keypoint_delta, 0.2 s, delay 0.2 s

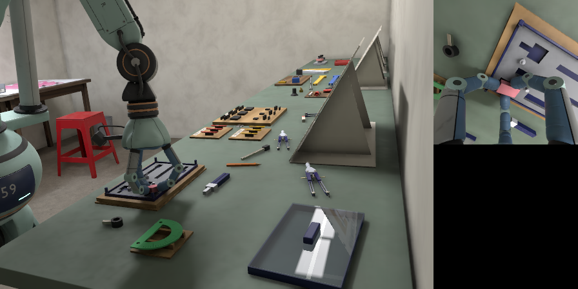R -153 299 716, 0 99 -14, 41 13 90, 23, tips 0 -20 131, 17 8 132, -18 9 132. Base. Camera 316, -2 28 96, 100 7 0

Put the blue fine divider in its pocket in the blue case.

R499490492496503508502500522t500497501i503503501m497502501 B500500500
